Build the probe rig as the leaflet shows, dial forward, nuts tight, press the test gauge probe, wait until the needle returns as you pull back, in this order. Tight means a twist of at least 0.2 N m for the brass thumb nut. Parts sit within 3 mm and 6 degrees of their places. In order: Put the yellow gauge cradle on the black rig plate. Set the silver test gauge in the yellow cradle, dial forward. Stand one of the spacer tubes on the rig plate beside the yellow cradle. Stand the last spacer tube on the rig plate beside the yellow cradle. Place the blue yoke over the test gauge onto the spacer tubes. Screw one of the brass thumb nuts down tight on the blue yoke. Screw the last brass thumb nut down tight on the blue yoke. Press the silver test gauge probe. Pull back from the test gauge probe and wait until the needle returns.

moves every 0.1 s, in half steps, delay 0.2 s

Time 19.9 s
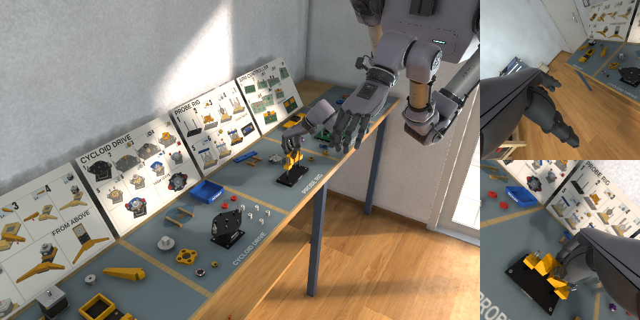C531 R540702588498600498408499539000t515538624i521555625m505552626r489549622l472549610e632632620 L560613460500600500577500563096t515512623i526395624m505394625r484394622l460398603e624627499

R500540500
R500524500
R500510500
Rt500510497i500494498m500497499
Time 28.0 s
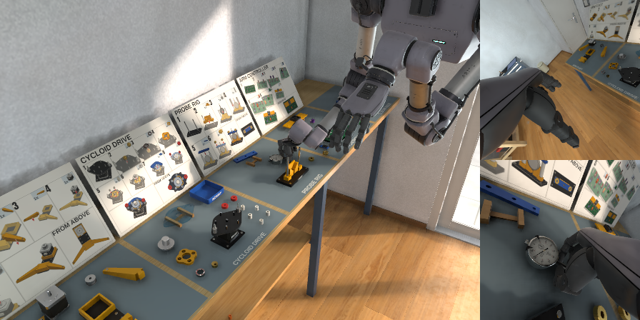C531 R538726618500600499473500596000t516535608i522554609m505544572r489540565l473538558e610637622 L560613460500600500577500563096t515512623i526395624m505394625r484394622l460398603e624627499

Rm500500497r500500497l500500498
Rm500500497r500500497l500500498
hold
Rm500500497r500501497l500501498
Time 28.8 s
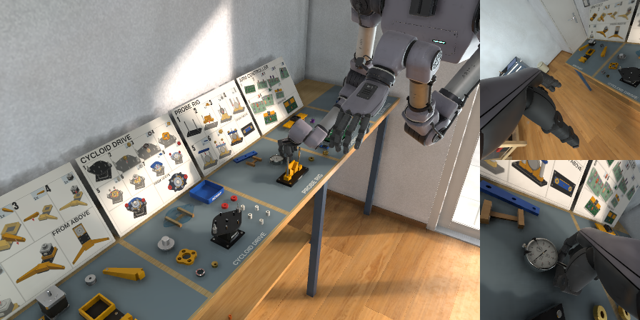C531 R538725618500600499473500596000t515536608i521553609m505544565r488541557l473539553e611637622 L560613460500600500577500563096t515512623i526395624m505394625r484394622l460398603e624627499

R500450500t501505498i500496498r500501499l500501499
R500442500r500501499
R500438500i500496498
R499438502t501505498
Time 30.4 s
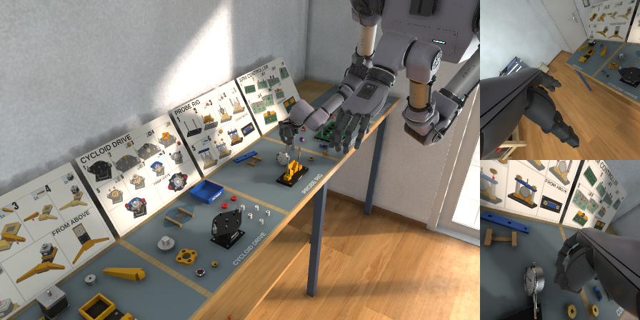C531 R539702618500600499473500596000t516536608i522555608m505544568r488541560l473539555e614632633 L560613460500600500577500563096t515512623i526395624m505394625r484394622l460398603e624627499

R500420500m500500504r500500504
R500436500i500501500
R499458502r500500501
R500480500
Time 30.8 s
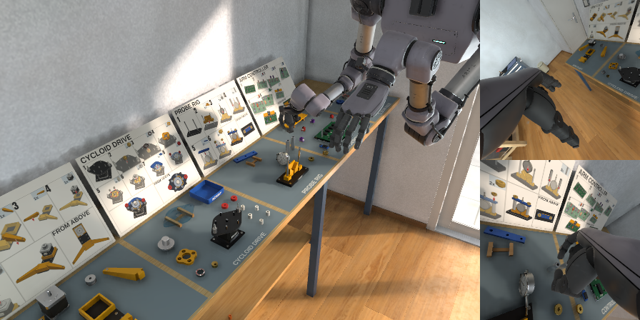C531 R539686618499600499473500596011t515528609i522564610m505543574r489540566l473537559e613628640 L560613460500600500577500563096t515512623i526395624m505394625r484394622l460398603e624627499

hold
hold
hold
B502501498
B508505492
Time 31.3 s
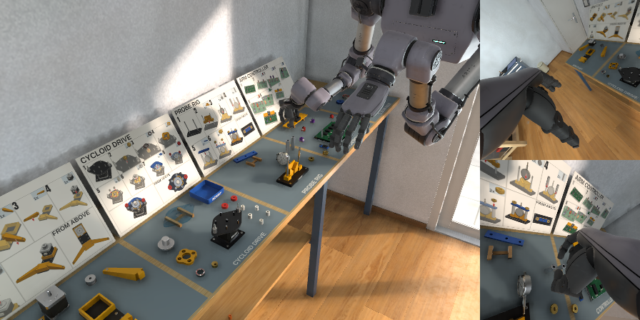C531 R539683618500600499473500596011t515528609i522564610m505543574r489540566l473537559e613627641 L560613460500600500577500563096t515512623i526395624m505394625r484394622l460398603e624627499

B515510484
B522514477
B529517470
B536521463
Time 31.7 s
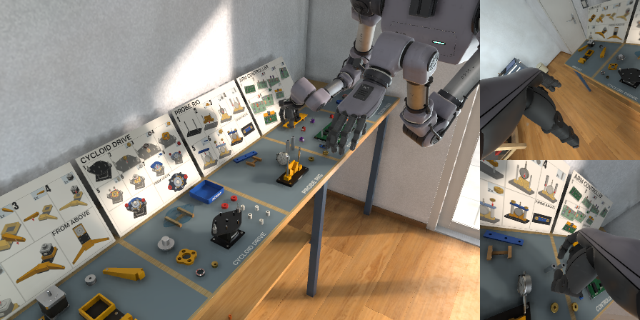C531 R539683617500600499476501597011t515528609i522564610m505543574r489540566l473537559e614627636 L555613457500600500579500561096t515512623i526395624m505394625r484394622l460398603e619627494

B542524457
B545526453
B551529448
B554531445
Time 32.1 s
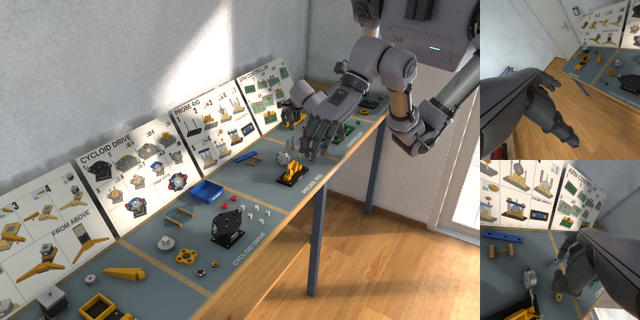C531 R539683612500600499486501599011t515528609i522564610m505543574r489540566l473537559e616627625 L540613452500600499585500553096t515512623i526395624m505394625r484394622l460398603e608627483

B557533441
B559533439
B560533438
B561534437
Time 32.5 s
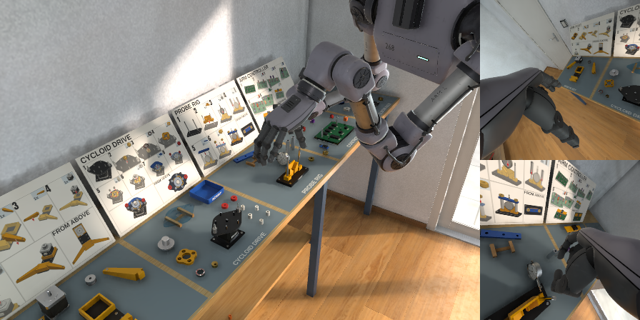C531 R539683602499600499505501600011t515528609i522564610m505543574r489540566l473537559e616627598 L509613445500600499594500535096t515512623i526395624m505394625r484394622l460398603e578627461

B560534439
B558533441
B556531443
B551529447
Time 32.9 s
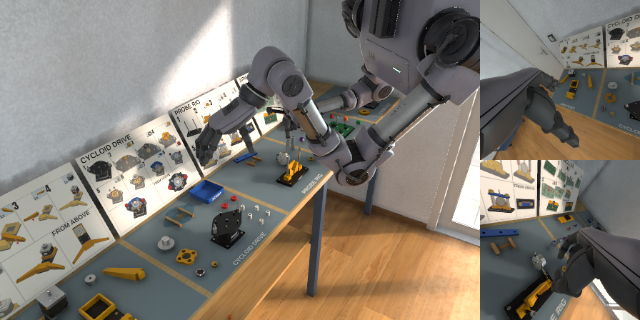C531 R537683593499600499524501597011t515528609i522564610m505543574r489540566l473537559e612627574 L477613445500600499599500517096t515512623i526395624m505394625r484394622l460398603e548627447

B548528450
B544525454
B538522461
B532519466
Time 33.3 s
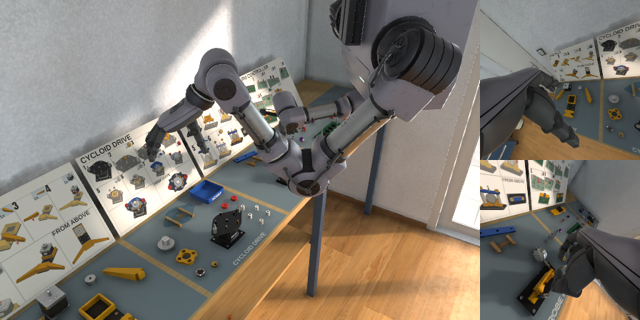C531 R534683587499600500538501593011t515528609i522564610m505543574r489540566l473537559e607627560 L454613449500600499600500502096t515512623i526395624m505394625r484394622l460398603e528627441

B526516473
B519512480
B512508487
hold
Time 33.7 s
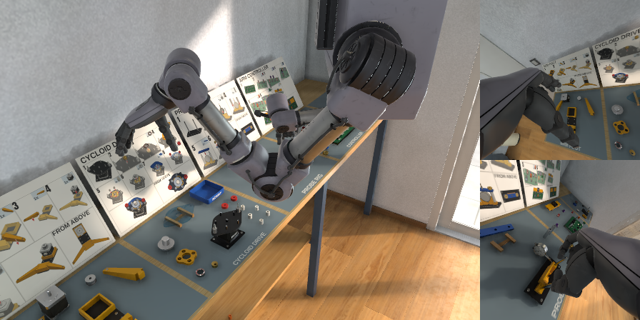C531 R532683583499600500547501588011t515528609i522564610m505543574r489540566l473537559e601627548 L437613454500600499600500492096t515512623i526395624m505394625r484394622l460398603e510627438

hold
hold
hold
hold
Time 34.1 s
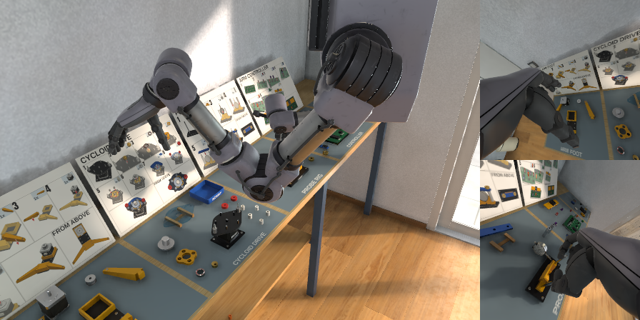C531 R531683582499600500549500587011t515528609i522564610m505543574r489540566l473537559e600627546 L434613455500600500599500490096t515512623i526395624m505394625r484394622l460398603e507627438

R506508513496504494500
R516524528491508489500
R530552556485516480500
R542582575478522471500
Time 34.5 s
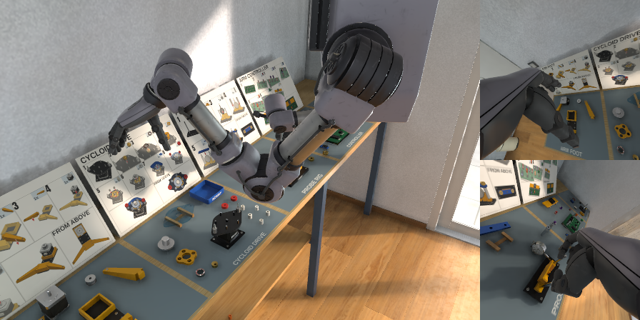C531 R532685584502600498551501586011t515528609i522564610m505543574r489540566l473537559e599627548 L434613455500600499599500490096t515512623i526395624m505394625r484394622l460398603e507627438

R542590582479522470500
R538588570482520473500
R526572547487514481500
R513550523495506490500
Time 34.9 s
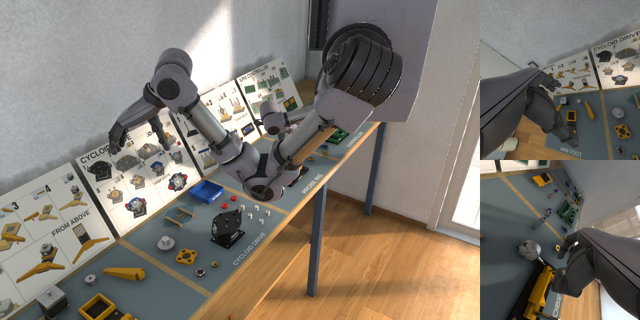C531 R542703599520596481564502577011t515528609i522564610m505543574r489540566l473537559e590625562 L433613455500600499599500490096t515512623i526395624m505394625r484394622l460398603e507627438

R506534506499502496500
R500518500501500498500
R498508499
hold
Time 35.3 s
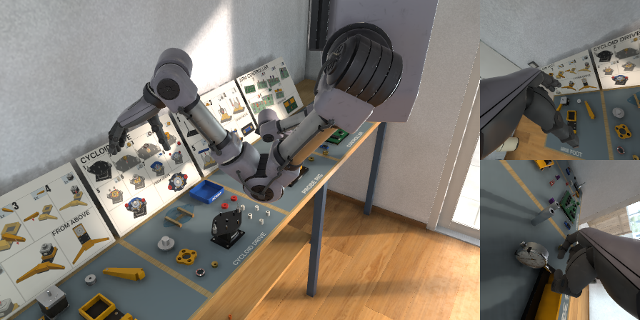C531 R545713603526593475568500573011t515528609i522564610m505543574r489540566l473537559e579629561 L434613455500600499599500490096t515512623i526395624m505394625r484394622l460398603e507627438

hold
hold
hold
R502506501
R504512501
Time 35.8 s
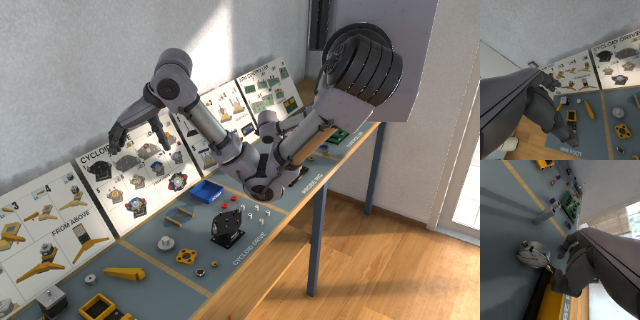C531 R545713603527593476568500573011t515528609i522564610m505543574r489540566l473537559e579630561 L433613455500600500599500490096t515512623i526395624m505394625r484394622l460398603e507627438

R502522501
R500528500
R498532499
R500532500
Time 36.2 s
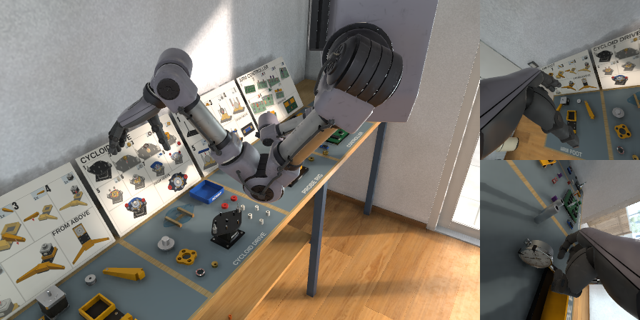C531 R545717603527593475568500573011t515528609i522564610m505543574r489540566l473537559e577630560 L433613455500600499599500490096t515512623i526395624m505394625r484394622l460398603e507627438

R500526500
R501516498
R500506500
hold
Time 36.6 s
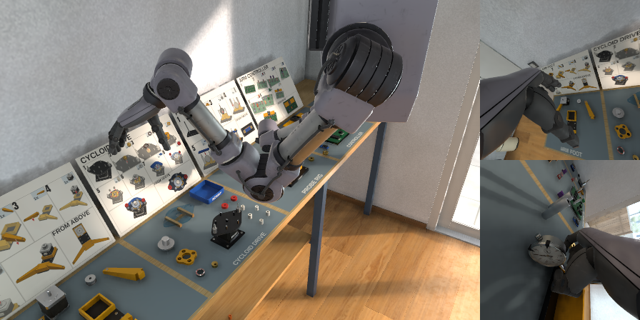C531 R545723603527593475568500573011t515528609i522564610m505543574r489540566l473537559e572633557 L433613455500600499599500490096t515512623i526395624m505394625r484394622l460398603e507627438

R500500500
Rt500502500i500498500
Rt500506500i499495500
Rt500505500i499495500
Ri499495500
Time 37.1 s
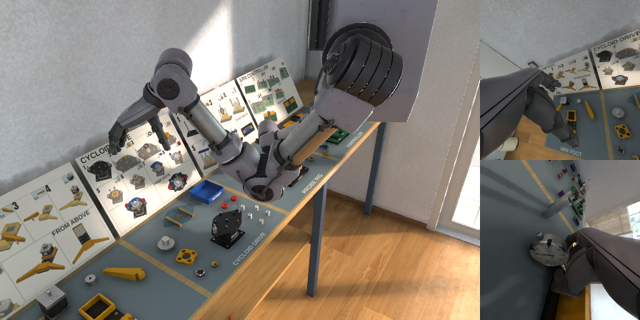C531 R545723603526593476568500573008t515530609i522562610m505543574r489540566l473537559e572633556 L433613455500600500599500490096t515512623i526395624m505394625r484394622l460398603e507627438

Rt500502500i499494500
Rt500502500i500494500
Rt500503500i500494500
Rt500504500i500495500
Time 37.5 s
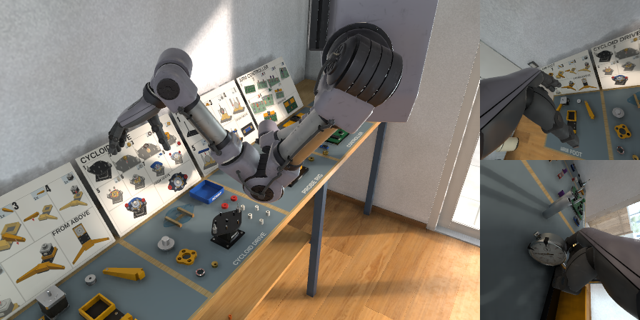C531 R545723603526593476568500573000t516534609i522555610m505543574r489540566l473537559e572633556 L433613455500600500599500490096t515512623i526395624m505394625r484394622l460398603e507627438

Rt500500499i500499499
Rt501502498i500497497r500500499
Rt501504497i500495496m500500497r500500497l500500498
Rt501505498
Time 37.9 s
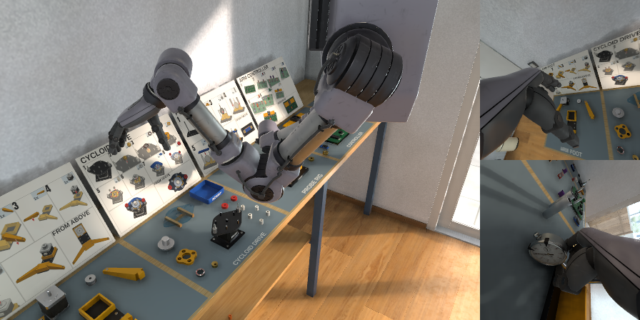C531 R545723603526593476568500573000t515535608i521552610m505543574r489540566l473537559e572633556 L433613455500600500599500490096t515512623i526395624m505394625r484394622l460398603e507627438

Rt500505498i499495498m500500497r500500497l500500497
Rt500505498m500500497r500500497
Rm500500497r500500497l500500498
Rt501506499i500496498m500500497r500500497l500500498
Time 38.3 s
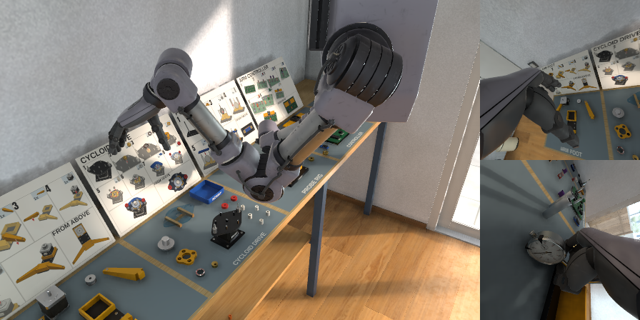C531 R545723603527593476568500573000t515538607i521548608m505544570r489540562l473537556e572633556 L433613455500600500599500490096t515512623i526395624m505394625r484394622l460398603e507627438

Rm500500497r500501497l500500498
hold
Rt501502499i500500499m500500501r500500501l500501500
Rt501496500i501508500m500500505r500499505l500500503
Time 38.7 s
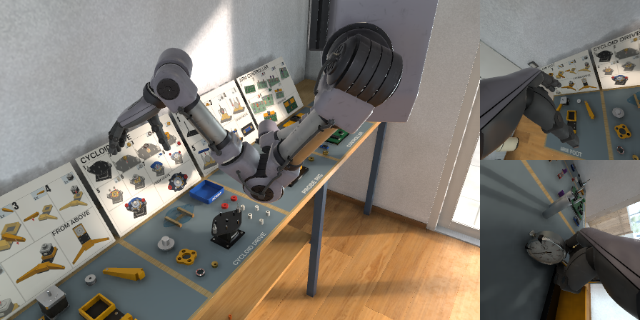C531 R545723603526593476568500573000t515539608i521548609m505544566r488541558l473538554e572633556 L433613455500600500599500490096t515512623i526395624m505394625r484394622l460398603e507627438

Rt500492501i501513501m500500506r500498507l500500505
Rt500492501i501512501m500500506r500500506
Rr500500503
Ri500502500l500500501
hold
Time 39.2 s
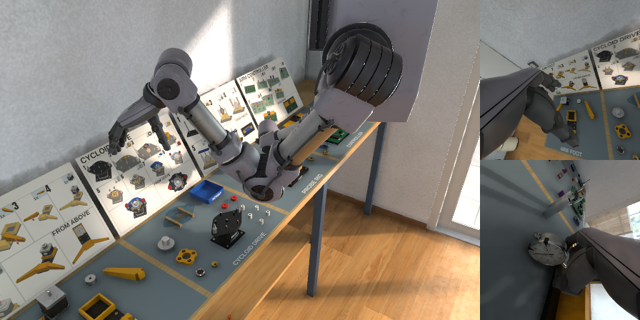C531 R545723603526593476568500573004t516533608i522560609m505543573r489540565l473538558e572633556 L433613455500600500599500490096t515512623i526395624m505394625r484394622l460398603e507627438

hold
R500498500
R500496500
R500496500
hold
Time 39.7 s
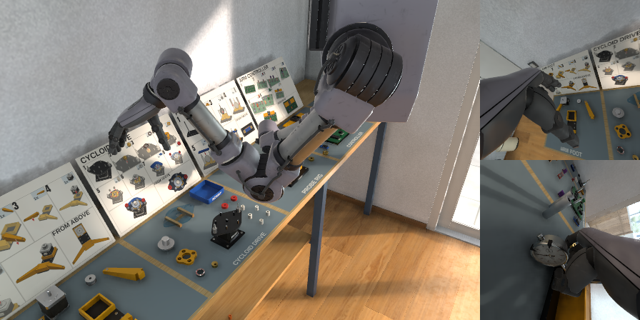C531 R545723603526593476568500573007t516531609i522563609m505543574r489540566l473538559e572633557 L433613455500600500599500490096t515512623i526395624m505394625r484394622l460398603e507627438

hold
R502500501500504500500
R504500499500510500500
R504498499500512500500
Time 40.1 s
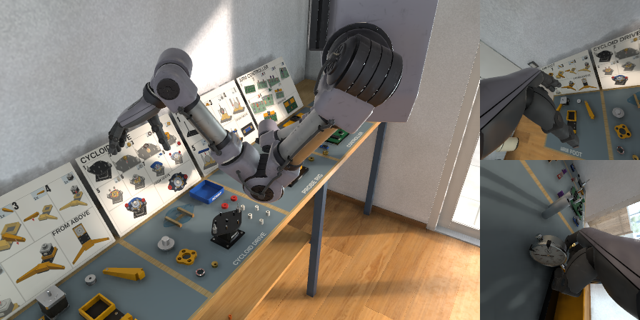C531 R545723603526593475568500573007t516531609i522563609m505543574r489540566l473538559e573633557 L433613455500600500599500490096t515512623i526395624m505394625r484394622l460398603e507627438

R505500497500510500500
R503500499500506500500
hold
hold
